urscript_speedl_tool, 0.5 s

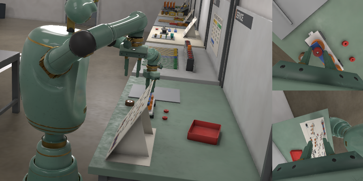R 18 391 1497, 0 100 0, -99 0 12, 36. L 144 662 2191, 0 100 0, 59 0 -81, 39. Base. Camera 769, 3 30 96, 100 -9 0

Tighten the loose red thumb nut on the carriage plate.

speedl(in_tool([0.000, 0.000, 0.000, 0.00, 0.00, 0.00]), a=5) # right
rq_move(172) # right
speedl(in_tool([0.001, -0.001, 0.000, 0.01, 0.00, -2.22]), a=5) # left
rq_move(165) # left
set_base([0.000, 0.000, 0.000])
